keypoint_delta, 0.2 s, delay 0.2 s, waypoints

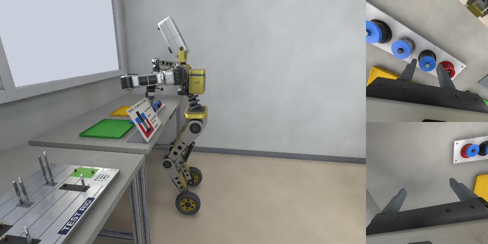R -247 277 1811, 0 100 0, -5 0 -100, 110. L -242 392 1434, 1 100 0, 17 0 -98, 52. Base. Camera 449, 0 34 94, 100 0 0

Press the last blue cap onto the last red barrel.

R501500501497501500500500499 L500484500501500500499500500 B499500500
